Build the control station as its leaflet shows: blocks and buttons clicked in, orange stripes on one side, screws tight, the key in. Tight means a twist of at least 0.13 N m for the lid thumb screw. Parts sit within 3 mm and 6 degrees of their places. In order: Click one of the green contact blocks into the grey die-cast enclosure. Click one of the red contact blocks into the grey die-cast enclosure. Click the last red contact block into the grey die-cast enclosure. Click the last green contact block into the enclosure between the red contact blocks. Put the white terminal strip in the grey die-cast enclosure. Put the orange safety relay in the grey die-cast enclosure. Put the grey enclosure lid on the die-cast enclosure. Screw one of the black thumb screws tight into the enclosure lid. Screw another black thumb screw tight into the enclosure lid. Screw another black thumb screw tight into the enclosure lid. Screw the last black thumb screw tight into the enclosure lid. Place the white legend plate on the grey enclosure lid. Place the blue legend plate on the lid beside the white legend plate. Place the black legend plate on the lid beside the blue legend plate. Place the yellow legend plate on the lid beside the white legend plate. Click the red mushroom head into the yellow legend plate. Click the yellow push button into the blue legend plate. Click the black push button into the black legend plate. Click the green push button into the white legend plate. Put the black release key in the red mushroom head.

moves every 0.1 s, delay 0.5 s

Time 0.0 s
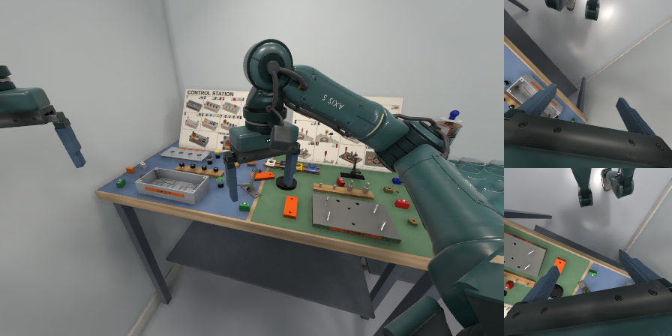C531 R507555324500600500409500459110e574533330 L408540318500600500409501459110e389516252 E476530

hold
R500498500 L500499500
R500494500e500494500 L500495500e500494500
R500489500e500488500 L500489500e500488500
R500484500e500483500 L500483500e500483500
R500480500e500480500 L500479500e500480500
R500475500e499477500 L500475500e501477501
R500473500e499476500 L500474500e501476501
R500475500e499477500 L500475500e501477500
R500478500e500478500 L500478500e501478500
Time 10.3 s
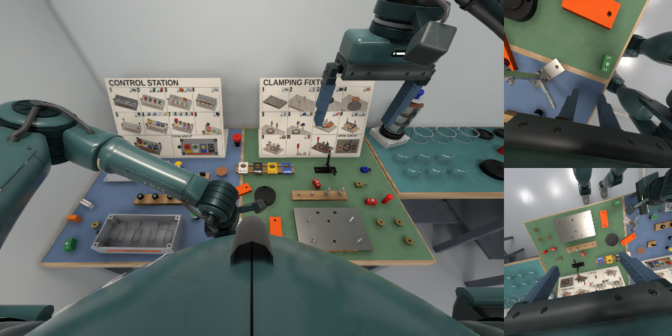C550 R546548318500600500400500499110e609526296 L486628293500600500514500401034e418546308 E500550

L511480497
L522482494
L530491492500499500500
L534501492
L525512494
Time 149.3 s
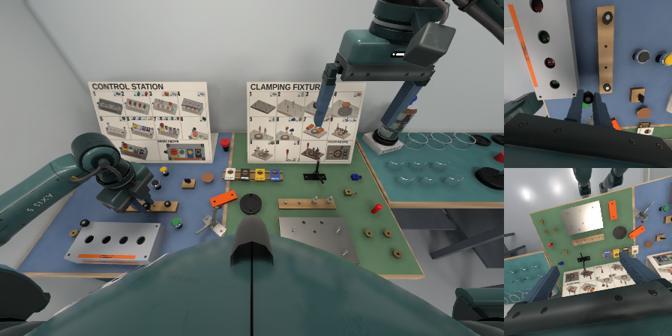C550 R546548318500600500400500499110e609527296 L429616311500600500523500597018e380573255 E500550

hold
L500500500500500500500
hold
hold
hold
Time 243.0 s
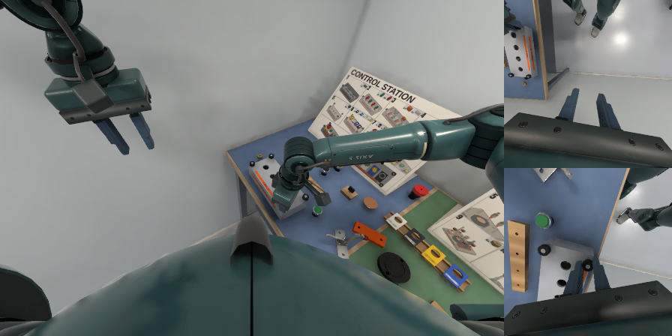C550 R526623317500600500447500415018e596544305 L448560314500600500406500465034e393486267 E500550

R500503500
R500503501
R500503501
hold
hold
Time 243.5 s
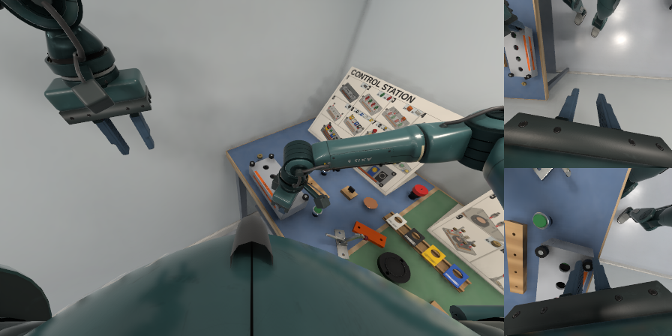C550 R526625317500600500447500415018e596545305 L448560314500600500406500465034e393486267 E500550

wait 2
R501503501
hold
R500503500
R499503500
R499503501
hold
R499503502
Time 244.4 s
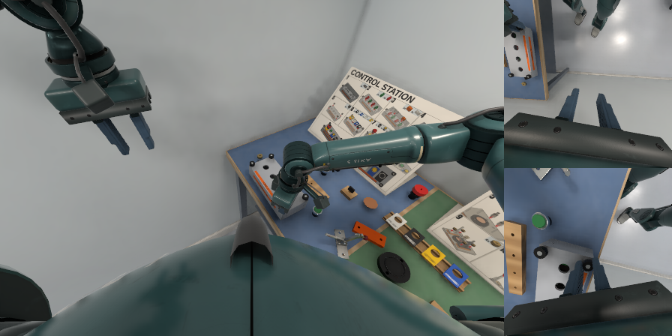C550 R526625317500600500447500415018e596546305 L448560315500600500406500465034e393486267 E500550

hold
R500503502
R501503503
hold
R501503502
R502503502
R502503501
hold
R502503500
R502503499
hold
R501503499
R500504498
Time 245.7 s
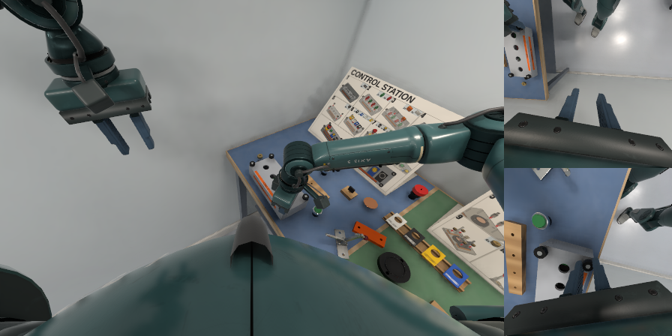C550 R526625317500600500447500415018e596546305 L448560315500600500406500465034e393486267 E500550

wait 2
R498503498
R498503499
hold
R497504500
R497503500
R497503501
R497503502
R497503503
R498502503
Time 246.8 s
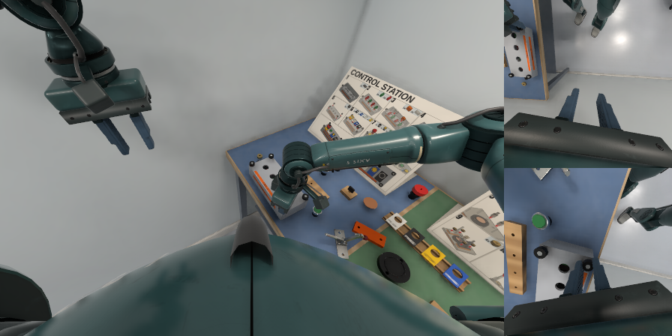C550 R526625317500600501447501415018e596546305 L448560315500600500406500465034e393486267 E500550

R498502504
R499502503
R500502502
R501503501
R502503500
hold
R502503499
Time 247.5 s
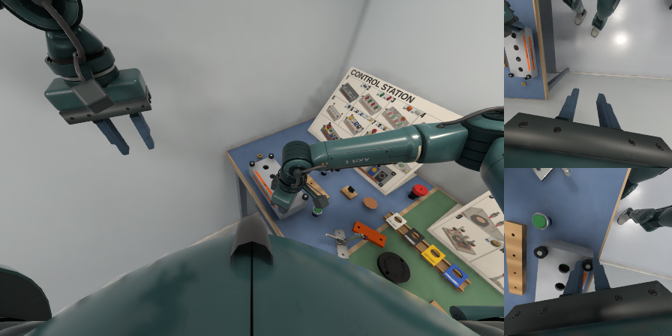C550 R526625317501600500447500415018e595546305 L448560315500600500406500465034e393486267 E500550

hold
hold
R502504498
R503504498
R504504498
R505504497
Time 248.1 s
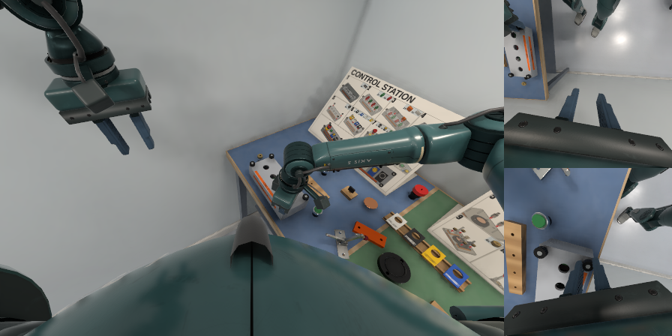C550 R526625317500600500447500415018e596546305 L448560314500600500406500465034e393486267 E500550

R505504496
R505504495
R506504494
R501500500500500500500
hold
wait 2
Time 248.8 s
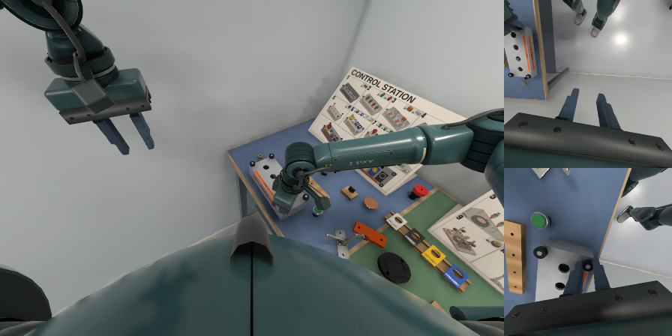C550 R527625317499600501447500415018e597546304 L448560314500600500406500465034e394486267 E500550

hold
R501500500500525500500
R501499500499550501500
R501500500499559501500
R501500500499560501500
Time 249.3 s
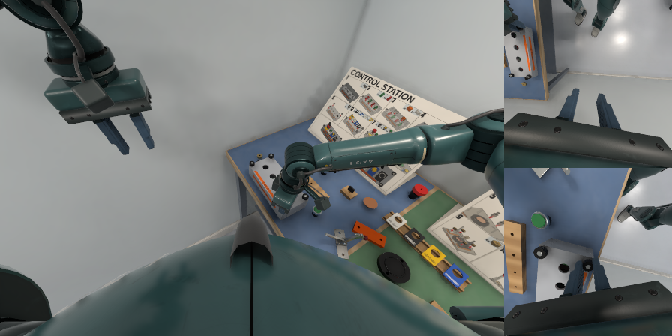C550 R526625317499600501447500415018e597546304 L448560314500600500406500465034e393486267 E500550

R501500500499561501500
R501500500499560502500
R501500500499560502500
R501500500499560502500e503508496
R501500500499560502500
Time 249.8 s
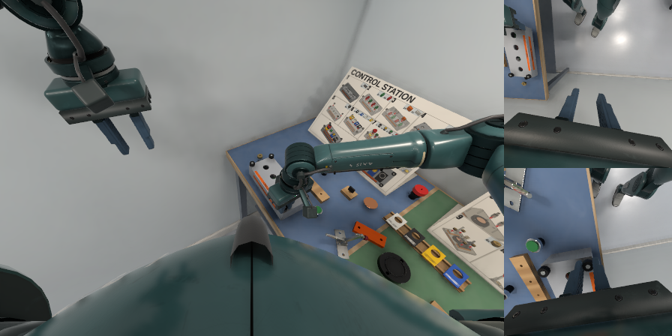C550 R526625316499600502410500457018e598549303 L448560314500600500406500465034e393486267 E500550

R501500500500559501500
R501500500500559501500
R501500500499560501500
R501500500499560501500
R501500499500560501500
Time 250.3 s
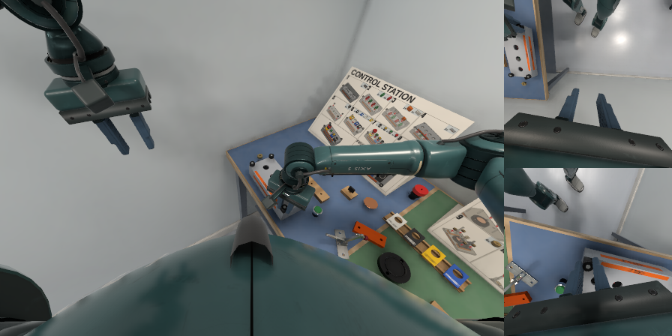C550 R526625317499600501423498563018e599554301 L448560314500600500406500465034e393486267 E500550

R502500499499560501500
R502500499499560501500
R502500499499560501500
R501500499499560501500e500511494
R501500499499560501500
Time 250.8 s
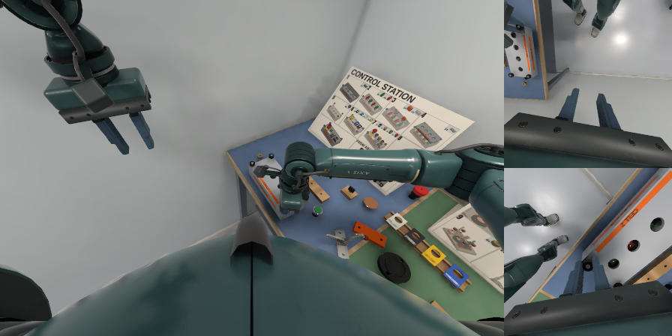C550 R525625317499600502511499599018e599561299 L448560314500600500406500465034e393486266 E500550

R501500499499561501500
R501500499499561502500
R501500499499559502500
R501500499499560502500
R501500499499556502500e498512493
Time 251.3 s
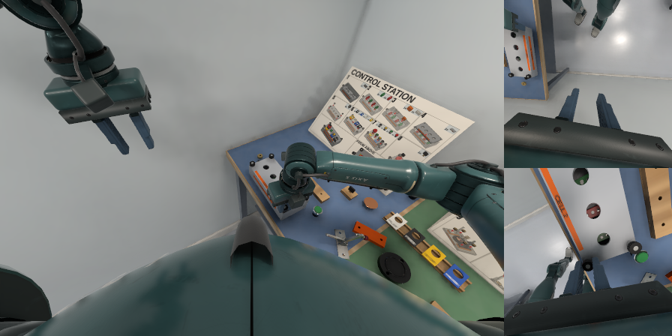C550 R526625318499600503597500523018e599567295 L448560314500600500406500465034e393486266 E500550

R501500499499535501500
R501500499500513500500
R501500499500502500500
hold
R501500499500495500515
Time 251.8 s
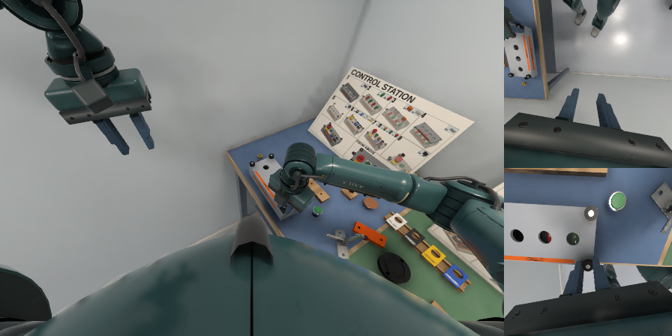C550 R527625317499600502571502430018e598575291 L448560314500600500406500465034e393486266 E500550

R501501499500475499509
R501501499500454499500
R500500500501444500500
R500500500501442499500
R499499500501443499500
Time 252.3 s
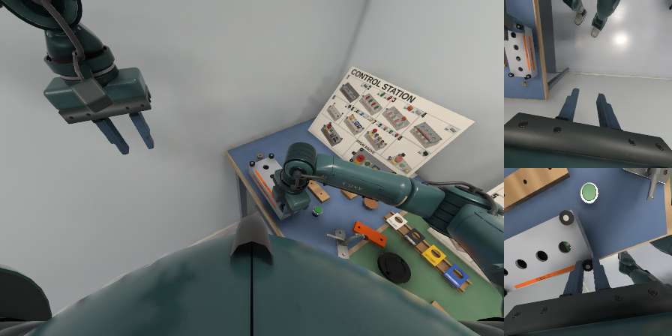C550 R527625317499600502535502406018e597577290 L448560314500600500406500465034e393486266 E500550

R499499500501442499500
R500500500501442499500
R501500500500442499500
R500500500500443499500
R500500500501442499500e502485506
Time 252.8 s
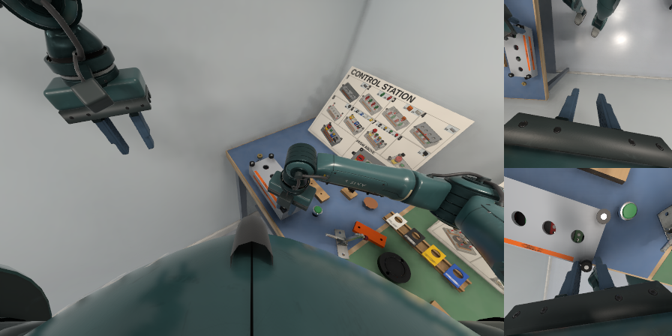C550 R527626317499600502591502458027e599572293 L448560314500600500406500465034e393486266 E500550

R499500501501442500500
R499500500500442499500
R500500500501443499500
R500500500501443499500
R500500500501442499500
